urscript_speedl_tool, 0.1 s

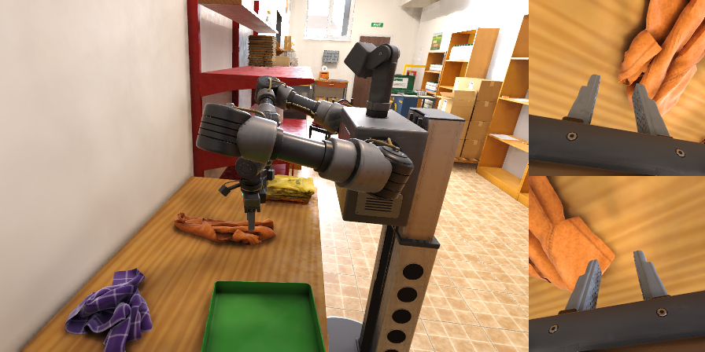R 10 514 1109, -1 100 -9, 35 9 93, 40. L -22 505 900, 2 99 13, -12 -13 98, 40. Base. Camera 1414, 2 36 93, 100 -4 0

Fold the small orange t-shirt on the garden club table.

speedl(in_tool([-0.035, -0.019, 0.027, 0.06, -0.03, -0.47]), a=5) # right
rq_move(163) # right
speedl(in_tool([-0.022, 0.041, 0.024, -0.08, 0.00, 0.50]), a=5) # left
rq_move(163) # left
set_base([0.000, 0.000, 0.00])
